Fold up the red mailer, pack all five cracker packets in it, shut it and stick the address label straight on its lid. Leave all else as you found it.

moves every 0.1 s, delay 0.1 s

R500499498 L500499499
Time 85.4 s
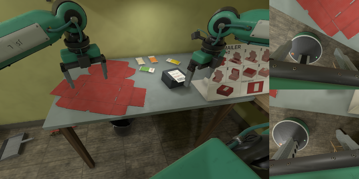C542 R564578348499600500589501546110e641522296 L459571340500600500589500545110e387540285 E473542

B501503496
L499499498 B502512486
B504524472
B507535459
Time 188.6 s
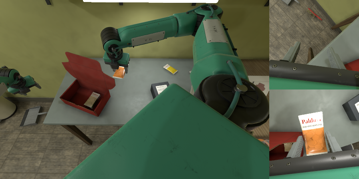C554 R477618363505597522598500478057e561556376 L345651359478593530580500560070e378577254 E457554

R456507474500504500500
R456515480500504501500
R457523486500504501500
R458528494500504500500
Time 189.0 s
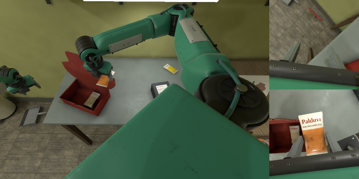C554 R458622353507597522596500472057e537560377 L346651359478593530580500560070e378576254 E457554

R461532499500503500500
R465536503501503501500
R468538505501503501500
R471540506
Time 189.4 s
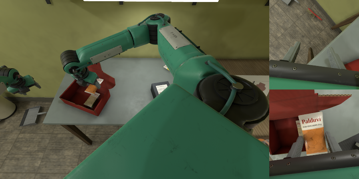C554 R441638352508597521594499466057e521568373 L346651359478593530580500560070e378576254 E457554

R474543507500502501500
R481546507
R488547506
R494541504501500501500
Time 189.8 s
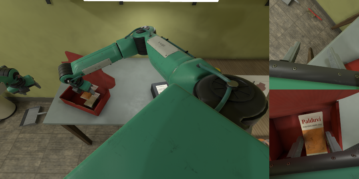C554 R430657355509598520593499463057e511579368 L346651359478593530580500560070e378576254 E457554

R500534501
R502522500
R502510500
R501503500
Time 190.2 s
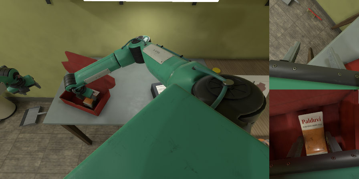C554 R429670356508597521593500463057e510585366 L346651359478593530580500560070e378576254 E457554

R500500500500500500515
hold
R501499499
hold
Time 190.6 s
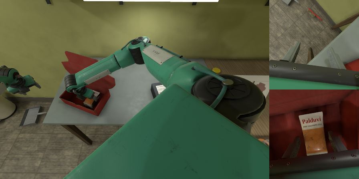C554 R429671356508597521593500463072e510585366 L346651359478593530580500560070e378576254 E457554

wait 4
R501499500
hold
hold
hold
R501489499
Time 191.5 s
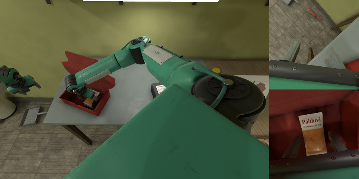C554 R429671356508597521593500463072e510585366 L346651359478593530580500560070e378576254 E457554

R501477499
R500465499
R502457499
R509452497500502500500
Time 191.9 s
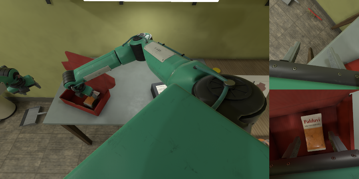C554 R429660356508597521593500463072e512578369 L346651359478593530580500560070e378576254 E457554

R519452496500505500500
R527454495500508500500
R534458494500509500506e526479510
R538461495500510500500e532479510
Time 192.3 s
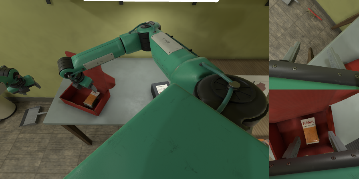C554 R439639355509597521589501455073e523568374 L346651359478593530580499560070e378576254 E457554

R541463496499512501500
R543465499499513501500
R545469502499514500500
R547475508499515500500
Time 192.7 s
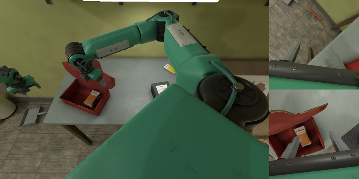C554 R457623354511598518580502440078e541561377 L346651359478593530580500560070e378576254 E457554

R548481514499516501504
R546491522499518501500
R544499529499518501500
R541508533499518501500
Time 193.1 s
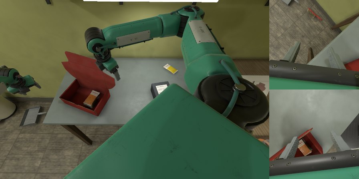C554 R477617363513598513562503422082e564559375 L346651359478593530580500560070e378576254 E457554

R539513534499518501500
R538516533500517501500e535501489
R538518533500517500500e532500489
R539519530500517500500e527501489
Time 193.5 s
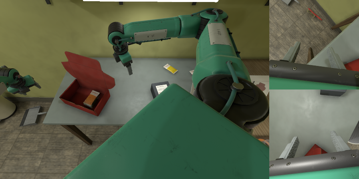C554 R494624378514599508539502408082e581559370 L345651359478593530580500560070e378576254 E457554

R540519529500517500500
R541519529501517500500
R541519528501518500500
R541519527501518500500
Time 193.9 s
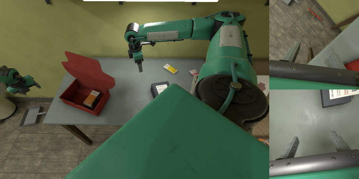C554 R511633392516599504513502401082e592560364 L345651359478593530580500560070e378576254 E457554

R541519527500518500500
R540518527500518500500
R540518527501518500500
R540518528501518500500
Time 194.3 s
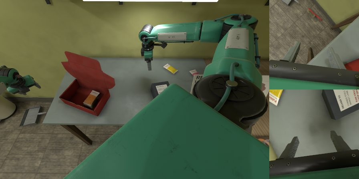C554 R529642405516599499485501401082e599560360 L345651359478593530580500560070e378576254 E457554

R540518528500518500500
R541517527500518501500
R540516527501518501500
R540516527501518500500e495502503
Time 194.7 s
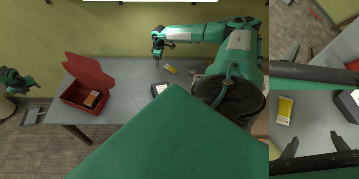C554 R547650418514599494458500409082e600562359 L345651359478593530580500560070e378576254 E457554

R540516526501518500500
R540516526501518501500
R539518524501518501500
R529518519501514500500
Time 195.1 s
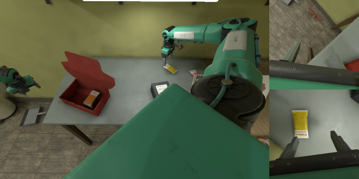C554 R565659431511599490434500425082e597564361 L345651359478593530580500560070e378576254 E457554

R519517512501508500500
R509510505500504500500
hold
hold
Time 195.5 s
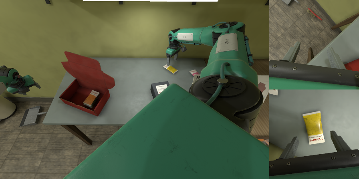C554 R572665436509599489425499434082e593567362 L345651359478593530580500560070e377576253 E457554

hold
hold
hold
R499499498
hold
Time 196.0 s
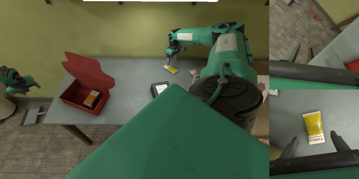C554 R572665436509599489425500433082e593567362 L345651359478593530580500560070e378576253 E457554

hold
R500498498
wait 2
R501512497501499500503
R502526496501499500494
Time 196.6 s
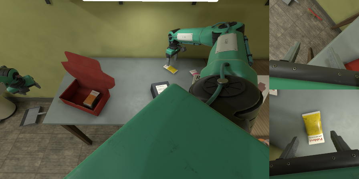C554 R572666436509599489425500433082e593568363 L345651359478593530580500560070e378576254 E457554

R502529497500499500500
R500525499500499500491
R500517499
R500509498
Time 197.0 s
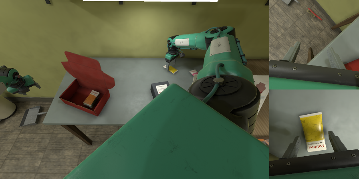C554 R572678435510599489426500432072e588574364 L345651359478593530580500560070e378576253 E457554

hold
hold
R500498499500500500483
hold
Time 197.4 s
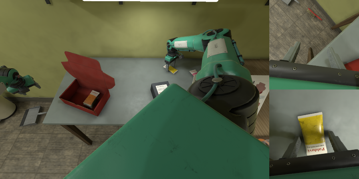C554 R573680435510599490426500432062e588575364 L345651359478593530580500560070e377576254 E457554

hold
hold
R500499498500500500497
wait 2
R500490499
R498480498
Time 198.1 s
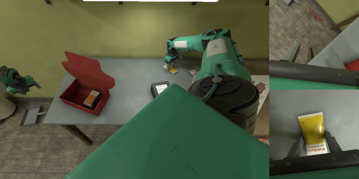C554 R573679435510599489426500432057e588574364 L345651359478593530580500560070e378576253 E457554

R488468493501496500500
R478462488500491500500
R468463484500487500500
R462469482500484499500
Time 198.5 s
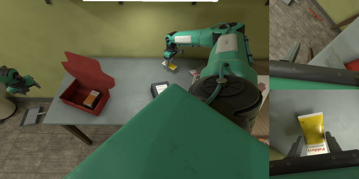C554 R563664431511599491435500424057e595566362 L345650359478593530580500560070e377576254 E457554

R459473480500483499500e500491502
R459476479499483500500e497492503
R459477477499483500500
R459477476500484499500
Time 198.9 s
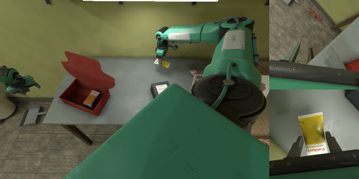C554 R546653422514599495458501409057e597562361 L345651359478593530580500560070e378576254 E457554

R459476475500485499500
R460476474499485500500
R460475475499484500500
R460474476500484500500
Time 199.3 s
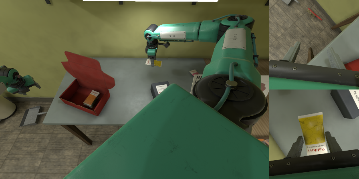C554 R528643411516599498481501402057e594561363 L345651359478593530580500560070e378576254 E457554

R461473477500485499500
R460471478499485499500
R460469482499484500500e478493512
R460468484500484500500
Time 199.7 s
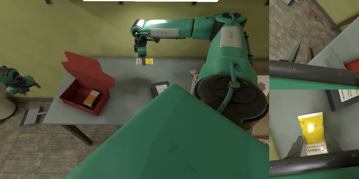C554 R510630402516599502506501400057e587559367 L345651359478593530580500560070e378576254 E457554

R461467485500484499500
R461467486500484499500
R460467486500484500500
R460468484499485500500
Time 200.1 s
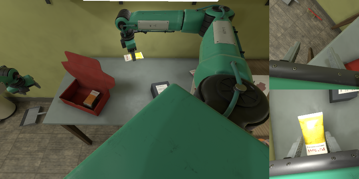C554 R493616396516598507530502405057e576556372 L345650359478593530580500560070e378576254 E457554

R460470482499486499500
R460471479500486499500
R460473476500487499500
R460475474500488499500
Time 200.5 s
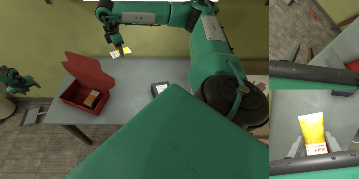C554 R475604387516598510550501414057e560552376 L346650359478593530580500560070e378576254 E457554

R460478473500489500500e459489505
R462482473500490500500
R477490482500494500500
hold
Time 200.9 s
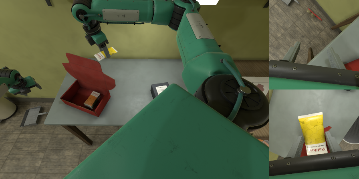C554 R461599378515598512562500421057e546551377 L346653359478593530580499560070e379578254 E457554

R501499499
hold
hold
hold
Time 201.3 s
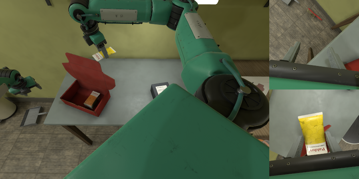C554 R461599378515598512562500421057e546551377 L346653359478593530580500560070e379578254 E457554

R480496486500495500500e478493499 Le501505502
R462495475500489499500e459490498
R453499471500488499500e451494496
R453507474500488500500
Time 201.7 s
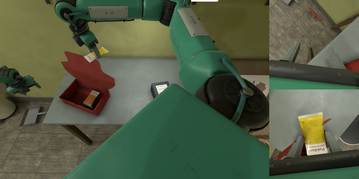C554 R447596370514598513571499430057e532546376 L346651359478593530580500560070e378576254 E457554

R458519479500488500500
R461527485500488500500
R464534491500489500500
R467540494501490501500
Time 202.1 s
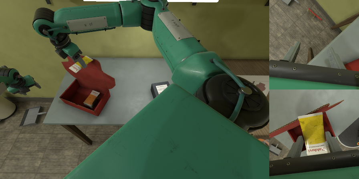C554 R429608363512598515583499444057e514551373 L346651359478593530580500560070e378576254 E457554

R472543497501491501500
R475545499500492501500
R478546501500493501500
R481547502500494501500
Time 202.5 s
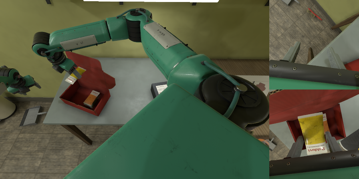C554 R417628362510598517589499454057e504561368 L346651359478593530580500560070e378576254 E457554

R484549502501494501500
R487550503501495501500
R489551503500496501500
R492551503500497501500
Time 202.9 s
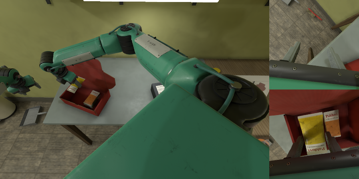C554 R411650363508598517592499461057e497573363 L346651359478593530580500560070e378576254 E457554

R495552502501498501500
R498550502501498500500
R500543501
R501533500
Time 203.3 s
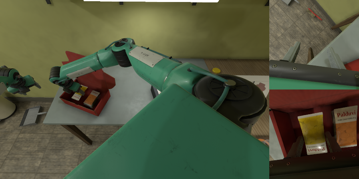C554 R408672364508598518593499464057e492584357 L346651359478593530580500560070e378576254 E457554

R502521500
R502511499500500501500
R502503500
R502500500500500500515
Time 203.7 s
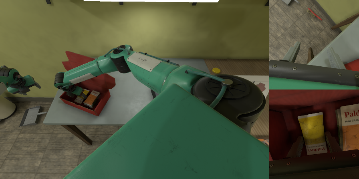C554 R408679364507598518593500464057e491588355 L346651359478593530580500560070e378576254 E457554

hold
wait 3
R501499499
hold
hold
